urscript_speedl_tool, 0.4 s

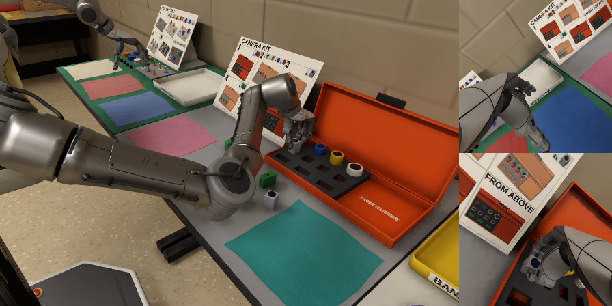R 207 527 847, 0 100 0, 80 0 60, 24, tips 15 28 134, 26 68 136, 7 68 135, -11 46 60. L -389 406 1229, 0 100 0, -85 0 -53, 104, tips 9 10 133, 25 -112 135, 6 -113 135, -11 -113 131. Base. Camera 585, 0 56 83, 100 0 0

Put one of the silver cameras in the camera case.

speedl(in_tool([0.001, 0.001, 0.021, -0.01, 0.01, 0.00]), a=5) # right
rq_move(232) # right
set_thumb([0.000, 0.000, 0.000]) # right
set_index([0.000, 0.000, 0.000]) # right
set_middle([0.000, 0.000, 0.000]) # right
set_ring([0.000, 0.000, 0.000]) # right
speedl(in_tool([0.000, 0.000, 0.000, 0.00, 0.00, 0.00]), a=5) # left
rq_move(0) # left
set_thumb([0.000, 0.000, 0.000]) # left
set_index([0.000, 0.000, 0.000]) # left
set_middle([0.000, 0.000, 0.000]) # left
set_ring([0.000, 0.000, 0.000]) # left
set_base([0.000, 0.000, 0.000])
